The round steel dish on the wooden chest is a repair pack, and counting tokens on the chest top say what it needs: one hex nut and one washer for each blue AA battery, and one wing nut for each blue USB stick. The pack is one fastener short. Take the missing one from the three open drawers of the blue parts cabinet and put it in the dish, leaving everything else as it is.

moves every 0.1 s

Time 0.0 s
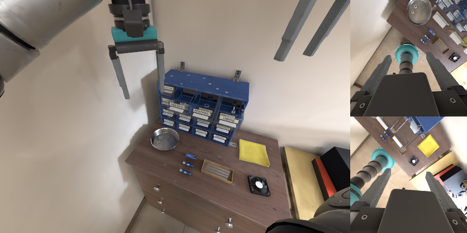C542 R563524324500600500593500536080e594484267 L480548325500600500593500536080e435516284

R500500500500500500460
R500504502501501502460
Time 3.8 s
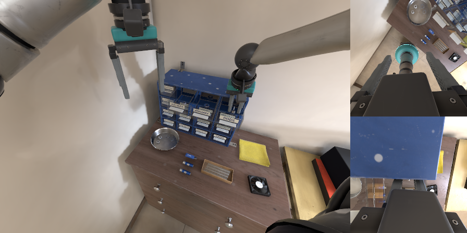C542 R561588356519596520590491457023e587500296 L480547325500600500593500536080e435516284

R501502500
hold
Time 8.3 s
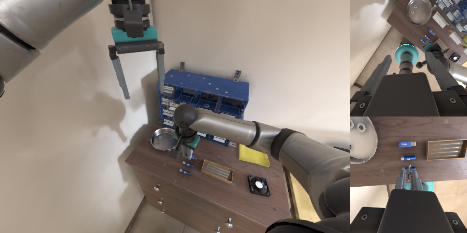C542 R510621325510599509584496446012e568571301 L480548325500600500593500536080e435516284

R464515538508505491500e445505517
R466513541508505492500e445501513
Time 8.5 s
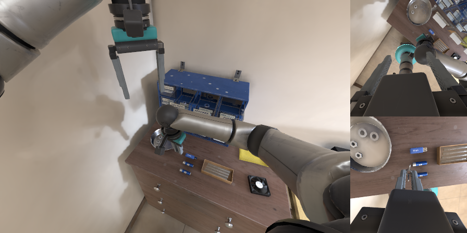C542 R502624333518597514581493442012e556572305 L480548325500600500593500536080e435516284

R466512543506504495500e448495511
R469511544503502498500
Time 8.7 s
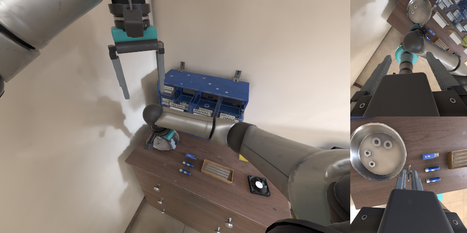C542 R494627342524595518579492439012e544571308 L480548325500600500593500536080e435516284

R475510541
R482509532
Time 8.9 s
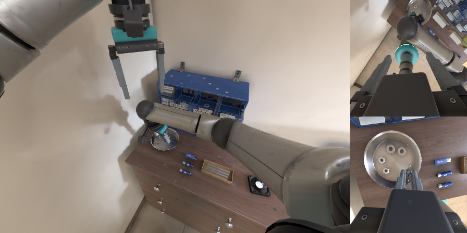C542 R489629351525595518578492438012e534568309 L480548325500600500593500536080e435516284

R488508522501499501500
R495505511
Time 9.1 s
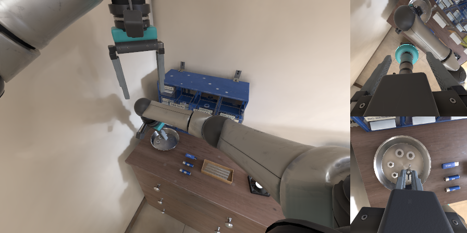C542 R486631356525595519578492438012e529567309 L480548325500600500593500536080e435516284

hold
hold
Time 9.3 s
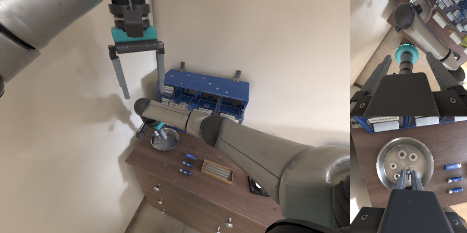C542 R486631357524595520579493439012e528567309 L480548325500600500593500536080e435516284

hold
R500500500
R500501500
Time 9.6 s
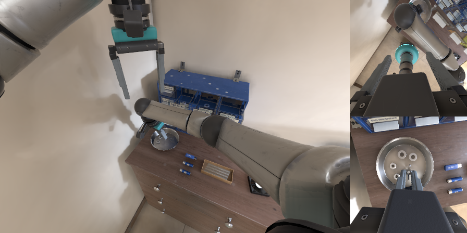C542 R486631357524595519579493439012e528567309 L480548325500600500593500536080e435516284

R501507501
R502515502
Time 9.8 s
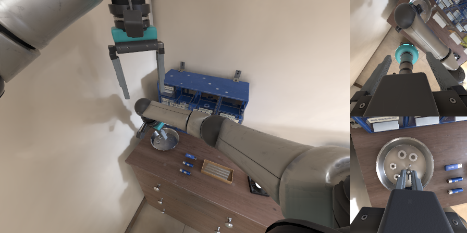C542 R486632357524595519579493439012e528567309 L480548325500600500593500536080e435516284

R503520503
R504521503
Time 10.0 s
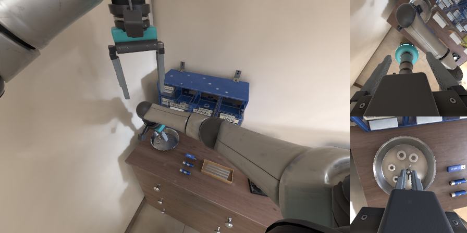C542 R487637357524595519579493439012e527568308 L480548325500600500593500536080e435516284

R503517503
R502513502
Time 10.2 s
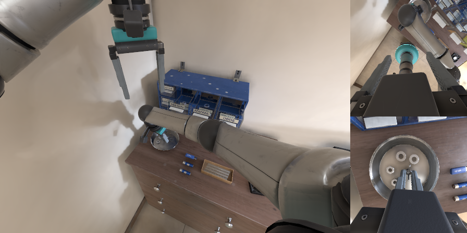C542 R487640358524595519579493439012e526569307 L480548325500600500593500536080e435516284

R501507501
R500503500
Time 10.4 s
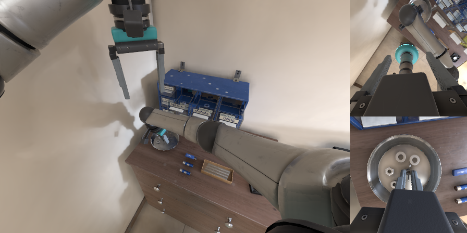C542 R488642358524595519579493439012e526570307 L480548325500600500593500536080e435516284

hold
hold
R500500500500500500514
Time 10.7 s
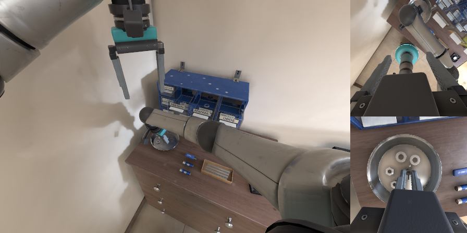C542 R487642358524595519579493439012e525570307 L480548325500600500593500536080e435516284

R500500500500500500510
hold
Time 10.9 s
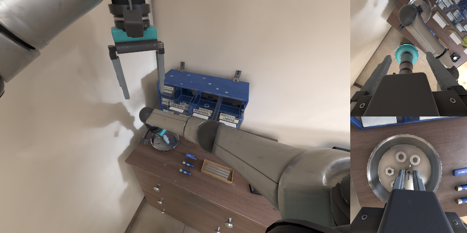C542 R487642358524595519579493439022e525570307 L480548325500600500593500536080e435516284

hold
R500499500
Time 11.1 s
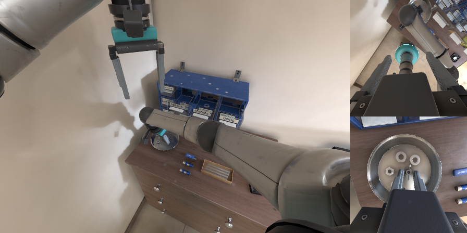C542 R487642358524595519579493439022e525570307 L480548325500600500593500536080e435516284

R498493499
R495484497
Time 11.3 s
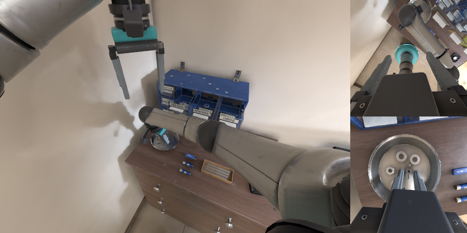C542 R487640358524595519579493439022e526569307 L480548325500600500593500536080e435516284

R492473493
R491465488500500500538e507491508
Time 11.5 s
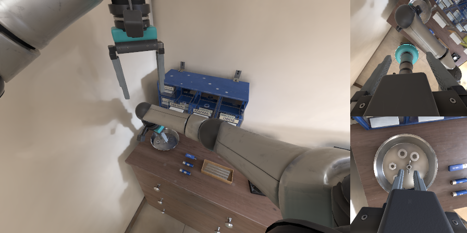C542 R485634356524595520579493439022e527569308 L480548325500600500593500536080e435516284

R491464481
R492469475
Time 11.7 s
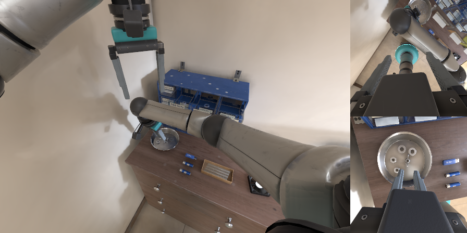C542 R483626351523595520579493439022e529567310 L480548325500600500593500536080e435516284

R495479474
R498488479
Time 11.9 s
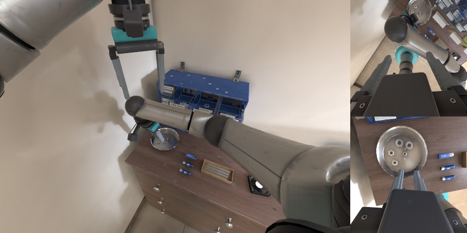C542 R482623347523595520579494439022e531567310 L480548325500600500593500536080e435516284

R500495488
R500498495
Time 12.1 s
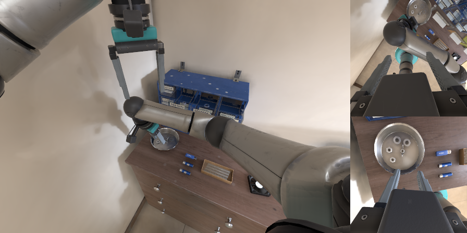C542 R482621344524595520579493439043e531568309 L480548325500600500593500536080e435516284

hold
R499500500
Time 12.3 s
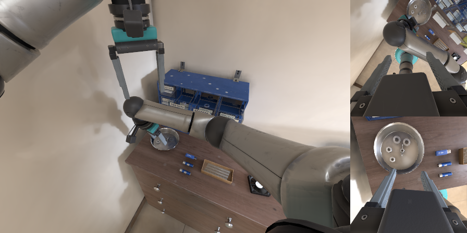C542 R482621344524595520579493439060e531568309 L480548325500600500593500536080e435516284

hold
hold
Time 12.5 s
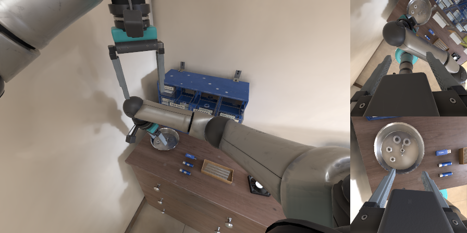C542 R482621344524595519579493439060e531568309 L480548325500600500593500536080e435516284

hold
hold
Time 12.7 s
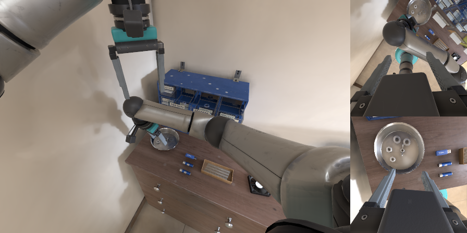C542 R482621344524595519579493439060e531568309 L480548325500600500593500536080e435516284

hold
hold
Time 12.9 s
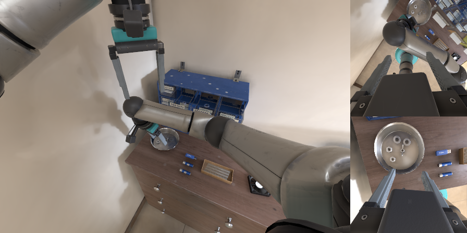C542 R482621344524595519579493439060e531568309 L480548325500600500593500536080e435516284

hold
hold
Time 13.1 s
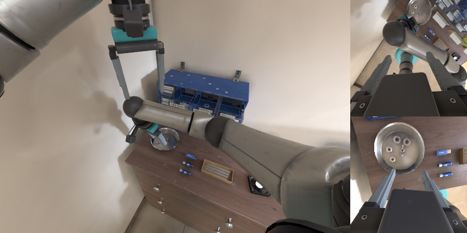C542 R482621344524595519579493439060e531568309 L480548325500600500593500536080e435516284

done
